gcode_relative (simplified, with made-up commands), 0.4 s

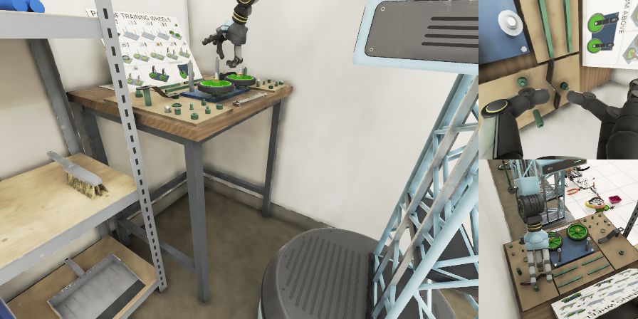R 738 -366 896, 46 -15 -88, 84 -24 48, 28, tips 0 -27 158, 30 125 156, 0 25 160, -30 125 157. Base. Camera 149 586 1012, 40 -78 -49, -88 -48 3

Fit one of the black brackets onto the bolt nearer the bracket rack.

G91 G1 X-0.8 Y-10.2 Z5.1 A-5.4 B10.7 C2.5 S34.9
M100 (thumb) 0.0 -2.2 -0.1
M100 (middle) 0.0 2.5 0.1
